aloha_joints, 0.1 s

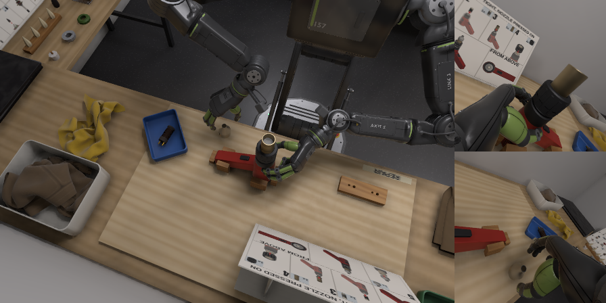R joints 108 42 -129 131 -121 90 -37, 395 -240 91, -1 0 -100, 62 -78 -1, 64, tips 15 8 124, 24 86 125, 7 86 125, -10 40 66, -21 39 60. L joints 50 31 -81 112 -13 -47 151, 491 -68 127, 28 -90 -34, -96 -29 0, 53, tips 15 -14 124, 24 -80 126, 6 -82 125, -10 -43 56, -22 -42 51. Torso joints 407. Camera 857 -14 962, -38 -19 -91, -36 93 -4
[0.880, 0.540, -1.417, 1.962, -0.221, -0.819, 2.631, 0.55, 0.015, -0.014, 0.124, 0.024, -0.080, 0.126, 0.006, -0.082, 0.125, -0.010, -0.043, 0.056, -0.022, -0.042, 0.051, 1.892, 0.735, -2.251, 2.278, -2.107, 1.571, -0.644, 0.66, 0.015, 0.008, 0.124, 0.024, 0.086, 0.125, 0.007, 0.086, 0.125, -0.010, 0.040, 0.066, -0.021, 0.039, 0.060, 0.407]

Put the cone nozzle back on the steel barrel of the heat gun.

[0.878, 0.538, -1.417, 1.962, -0.226, -0.819, 2.632, 0.40, 0.014, -0.034, 0.120, 0.023, -0.070, 0.125, 0.006, -0.071, 0.123, -0.010, -0.043, 0.056, -0.021, -0.041, 0.052, 1.873, 0.741, -2.246, 2.283, -2.142, 1.577, -0.652, 0.66, 0.015, 0.007, 0.125, 0.024, 0.086, 0.125, 0.007, 0.086, 0.125, -0.010, 0.040, 0.066, -0.021, 0.039, 0.060, 0.407]
